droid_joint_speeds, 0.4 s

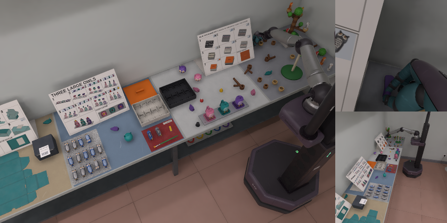R joints 24 87 26 29 -10 29 -3, 824 -172 23, 7 25 -97, 96 -28 0, 0, tips 15 36 124, 16 53 125, 6 44 74, -10 40 65, -21 40 59. Torso joints 680. Base. Camera -463 1087 1526, 54 -21 -81, -42 -90 -5

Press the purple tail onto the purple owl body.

[0.00, -0.02, 0.00, 0.02, 0.00, 0.00, 0.01, 1.00, 0.003, 0.015, -0.006, 0.003, -0.013, -0.006, 0.000, 0.000, -0.009, 0.000, 0.000, -0.007, 0.002, 0.003, -0.006, 0.000, 0.000, 0.000, 0.000]
